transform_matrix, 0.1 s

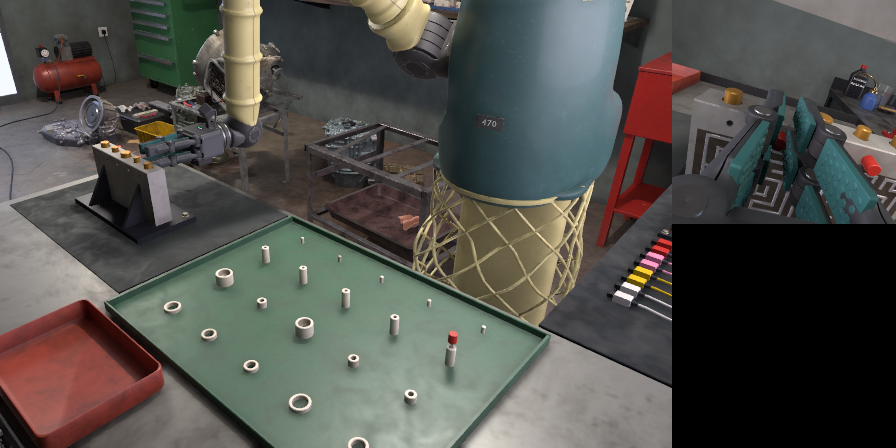R 669 -523 124, 99 -16 0, -16 -99 0, 11. Camera 1323 344 522, -74 -48 -48, -55 84 0
matrix: -0.003 -0.161 0.987 0.669 0.000 -0.987 -0.161 -0.523 1.000 0.000 0.003 0.124; gripper: 0.011

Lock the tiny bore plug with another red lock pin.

matrix: -0.005 -0.161 0.987 0.669 0.001 -0.987 -0.161 -0.523 1.000 0.000 0.005 0.124; gripper: 0.030
